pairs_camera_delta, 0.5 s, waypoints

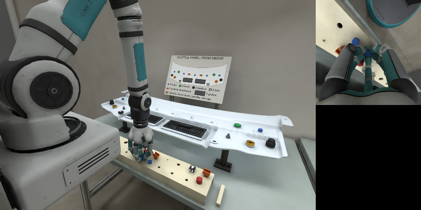R -71 222 659, -1 95 33, -78 -21 58, 16, tips 0 -17 146, 16 -5 146, 9 12 147, -9 13 147, -16 -5 147. Base. Camera 485, 1 -95 -33

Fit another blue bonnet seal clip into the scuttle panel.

position x=+0 y=+0 z=+0 rotation rx=-0.1 ry=-0.2 rz=-0.1 grip=-16 thumb thumb_x=+0 thumb_y=+9 thumb_z=-4 index index_x=-11 index_y=+4 index_z=-5 middle middle_x=-8 middle_y=-10 middle_z=-6 ring ring_x=+8 ring_y=-11 ring_z=-6 little little_x=+12 little_y=+4 little_z=-6 | base forward=+0 left=+0 turn_left=+0.0
